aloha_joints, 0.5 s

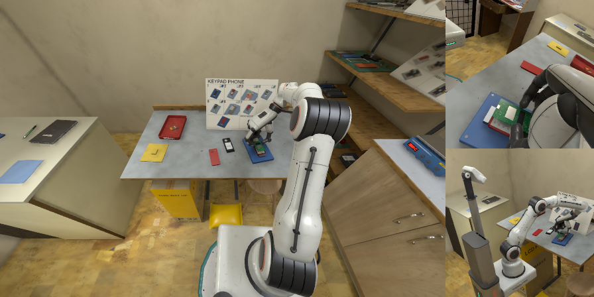R joints 10 37 77 -10 115 -155, 572 -2 53, -22 -5 -97, -28 96 1, 20, tips 24 37 154, 25 94 157, 9 63 93, -14 60 82, -31 58 75. Torso joints 489. Base. Head 3 49. Camera 20 160 650, 65 3 -76, 5 -100 0
[0.176, 0.644, 1.352, -0.181, 2.014, -2.711, 0.15, 0.024, 0.037, 0.154, 0.025, 0.094, 0.157, 0.009, 0.063, 0.093, -0.014, 0.060, 0.082, -0.031, 0.058, 0.075, 0.489, 0.000, 0.000, 0.000, 0.052, 0.856]

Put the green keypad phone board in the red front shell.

[0.180, 0.677, 1.336, -0.179, 1.990, -2.710, 0.03, 0.025, 0.040, 0.154, 0.025, 0.090, 0.155, 0.009, 0.063, 0.094, -0.014, 0.059, 0.084, -0.030, 0.058, 0.076, 0.489, 0.000, 0.000, -0.001, 0.052, 0.855]
